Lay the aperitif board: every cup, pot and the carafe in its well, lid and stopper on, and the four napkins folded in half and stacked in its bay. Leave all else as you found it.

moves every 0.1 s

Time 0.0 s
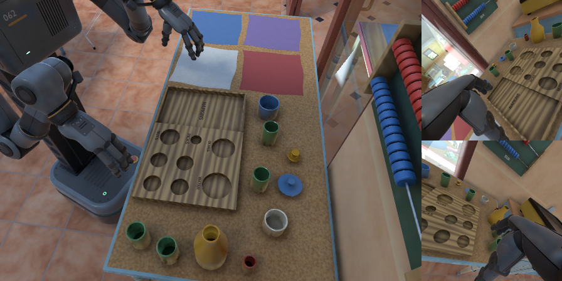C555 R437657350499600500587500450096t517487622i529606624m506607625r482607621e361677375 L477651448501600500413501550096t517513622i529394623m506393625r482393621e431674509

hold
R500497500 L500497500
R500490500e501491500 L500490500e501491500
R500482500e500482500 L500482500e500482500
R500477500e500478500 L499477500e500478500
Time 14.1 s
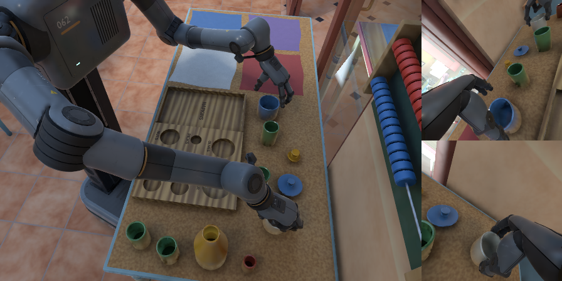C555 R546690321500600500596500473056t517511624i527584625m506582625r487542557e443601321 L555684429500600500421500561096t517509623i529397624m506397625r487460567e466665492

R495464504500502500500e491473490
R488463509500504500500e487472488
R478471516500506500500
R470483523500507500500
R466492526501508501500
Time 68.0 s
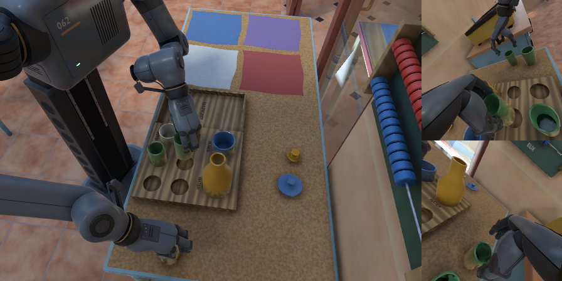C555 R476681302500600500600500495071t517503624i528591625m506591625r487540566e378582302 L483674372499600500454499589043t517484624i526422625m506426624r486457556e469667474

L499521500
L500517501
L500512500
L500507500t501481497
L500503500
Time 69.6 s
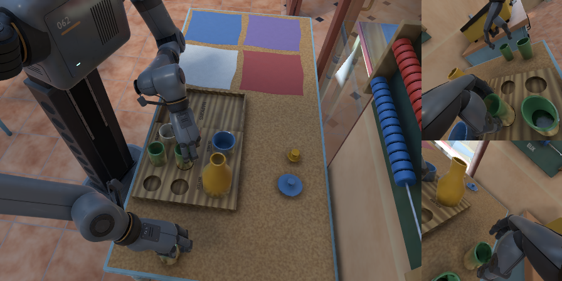C555 R476681302500600500600500495071t517503624i528591625m506591625r487540566e378582302 L483686372499600499455500589043t516484624i526422625m506426624r486457556e466668479

L500507501
L500507501
L500505500
L500503500
hold
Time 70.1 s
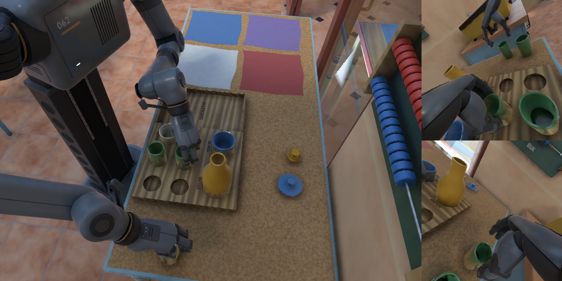C555 R476681302500600500600500495071t517503624i528591625m506591625r487540566e378582302 L483689372499600499455500589043t516484624i526422625m506426624r486457556e465668480

L500501500
hold
hold
R500502500 Lt502485498i499508499m500507499
R499505500 Lt501495500i500503500m500502500
R499509500 Lt500501500i500499500m500499500
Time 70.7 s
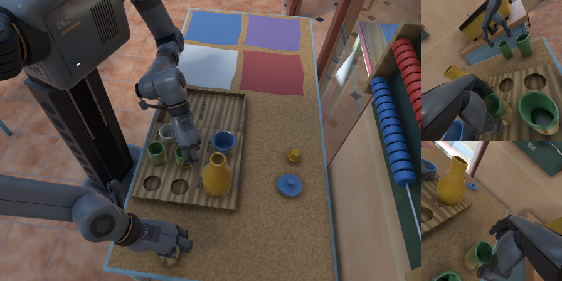C555 R475683302500600500600500495071t517503624i528591625m506591625r487540566e378583302 L483689372499600499455500589045t516485624i526422625m506425625r486457556e465668480

R499513500 Lt500501500i500499500
R499515500 Lt500501500i500498500m500498500
R499516500 Lt500502500i500498500m500498500
R499514500 Lt500505500i501495500m500493500r500501502
R499511500 Lt501510500i501490500m500488500r500501505
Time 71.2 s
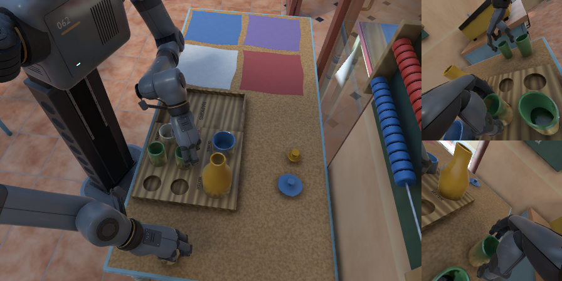C555 R475691302500600500600500494071t517503624i528591625m506591625r487540566e380588301 L483689372499600499455500589055t516489624i527417625m506419625r487458558e465668480

R499507500500499500500 Lt501508500i501492500r500502506
R500504500 Lr500502506
Lr500501505
hold
Lr500500502
hold
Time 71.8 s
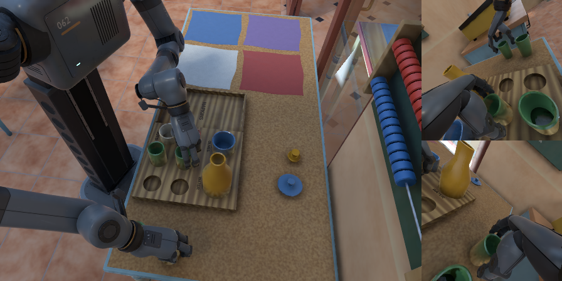C555 R475692302500600500600500495071t517503624i528591625m506591625r487540566e380590300 L483689372499600499455500589069t517496624i527411625m506411625r487460566e465668480

Rt500503500i500497500m500497500
Rt500505500i500495500m500495500 L500497500
Rt500505500i500495500m500495500 L500492500
Rt500505500i500495500m500495500 L500486500
Rt500504500i500495500m500495500 L500481501
Rt500504500i500495500m500495500 L500474501
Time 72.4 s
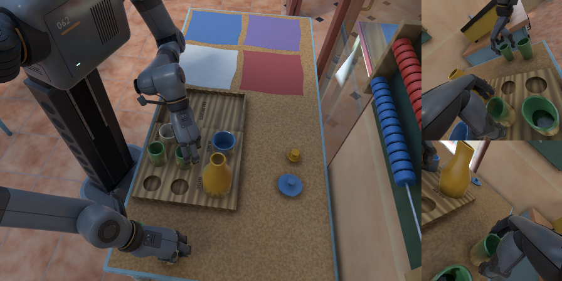C555 R475692302500600500600500495059t517509624i527584625m506584625r487540566e380590300 L483685372499600499455501589069t517496624i527411625m506411625r487460566e466668478

R500500500t500504500i500495500m500495500 L503469502500499500500
Rt500504500i500495500m500495500 L513471510500498500500
Rt500504500i500500501m500495500 L524477519501497500500
Rt500504500i500501500m500495500 L531486524501496500500
Rt500504500m500498500 L534492526500496499500
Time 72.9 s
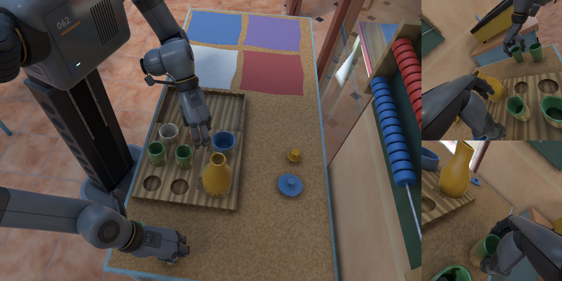C555 R475692302500600500600500495047t517514624i527580625m506577625r487540566e380590300 L490671378500600499451500587069t517496624i527411625m506411625r487460566e470666479

Ri500497499 L536496526500496499500
Rt500510498i500494499m500495498r500501498 L537496525501496500500
Rt501516497i499491499m500491497r500500497 L540497518501496500500
Rt501517497i499491499m500490497r500500497 L542499511501496500500
Rt501518497i499490499m500489498r500500497 L544499503500497499500
